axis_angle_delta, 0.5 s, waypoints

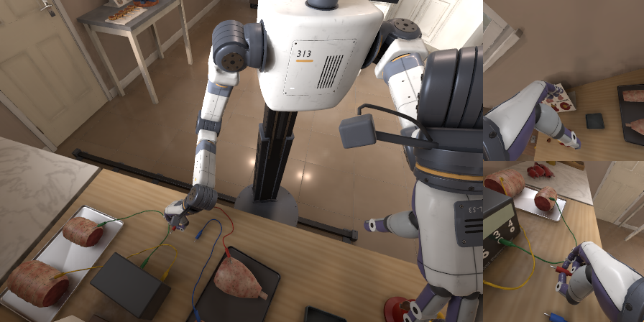R 347 -454 47, 32 -13 -94, -56 -83 -8, 2, tips 18 34 106, 19 57 108, 6 44 66, -10 41 59, -21 40 53. L 623 -50 541, 0 0 -100, -100 0 0, 96, tips 15 12 123, 21 -106 124, 4 -106 125, -13 -107 122, -28 -104 102. Base. Camera 668 -250 848, -61 6 -79, 8 100 1

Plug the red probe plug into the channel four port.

right position: 3.5 -9.2 -0.2; rotation: 0.89 -0.46 0.05 7.7; gripper: 0.0; thumb: 0.0 0.3 -0.2; index: 0.1 -0.4 -0.2; middle: 0.0 0.0 0.0; ring: 0.0 0.0 0.0; little: 0.0 0.0 0.0
left position: 0.0 -0.1 0.0; rotation: 0.82 0.35 -0.45 0.1
base: 0.0 0.0 0.0
